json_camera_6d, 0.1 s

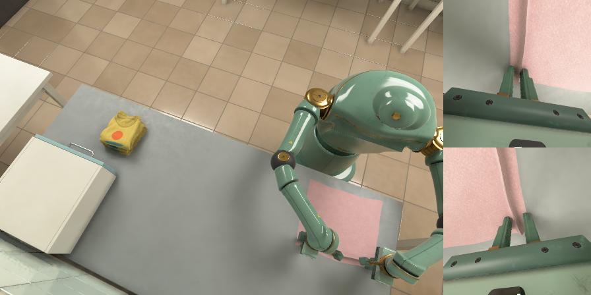R 321 365 976, 3 39 92, -38 86 -35, 23. L 551 437 940, 2 39 92, 39 -85 35, 13. Base. Camera 1060, -2 -39 -92
{"right": {"position": [0.321, 0.365, 0.976], "rotation": [0.925, 0.337, -0.176, -0.379, 0.856, -0.351], "gripper": 0.023}, "left": {"position": [0.551, 0.437, 0.940], "rotation": [-0.920, -0.353, 0.171, 0.391, -0.852, 0.349], "gripper": 0.013}, "base": [0.000, 0.000, 0.000]}

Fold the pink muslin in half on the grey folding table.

{"right": {"position": [0.322, 0.363, 0.978], "rotation": [0.925, 0.337, -0.175, -0.379, 0.857, -0.350], "gripper": 0.016}, "left": {"position": [0.552, 0.435, 0.944], "rotation": [-0.920, -0.353, 0.171, 0.392, -0.852, 0.348], "gripper": 0.009}, "base": [0.000, 0.000, 0.000]}
